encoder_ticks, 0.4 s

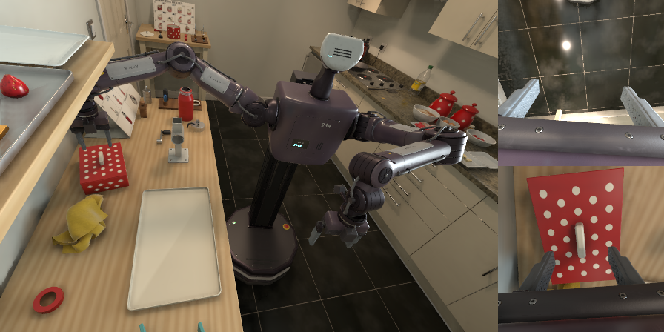R joints 12 120 -57 56 -70 48 21, 157 -782 143, 0 0 -100, -44 90 0, 70. L joints 115 14 -104 89 -84 24 162, 488 27 144, 0 0 -100, 0 100 0, 110. Torso joints 701. Base. Camera 855 -338 739, -74 13 -66, 2 99 17
2181,3409,1405,2686,1248,2589,2283,70,3357,2213,869,3055,1097,2324,3897,110,701,0,0,2048

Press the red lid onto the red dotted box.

2318,3459,1356,2823,1239,2511,2330,70,3357,2214,869,3056,1097,2324,3897,110,701,0,0,2048
